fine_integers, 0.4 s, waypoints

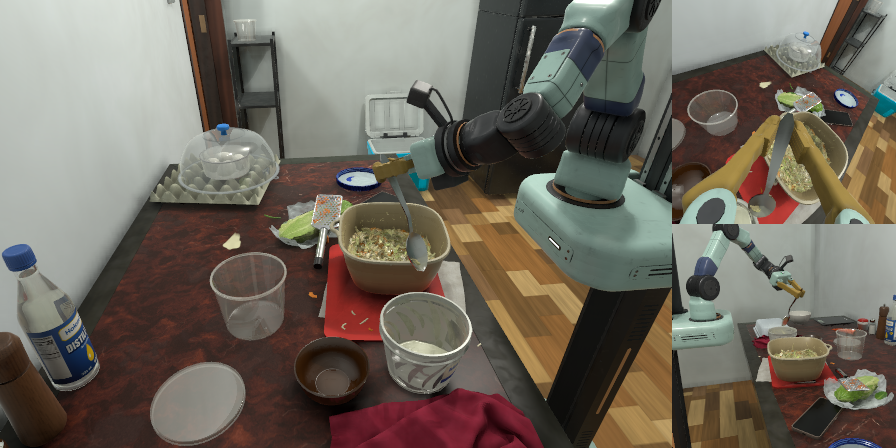R 402 15 1030, 51 -70 -50, -81 -58 -2, 11. Camera 534 583 1281, -8 -85 -51, -100 10 -1
40164,1545,102951,21189,-11063,12460,1063

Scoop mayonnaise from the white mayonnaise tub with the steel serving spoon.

42819,9549,100097,23357,-8401,13412,0
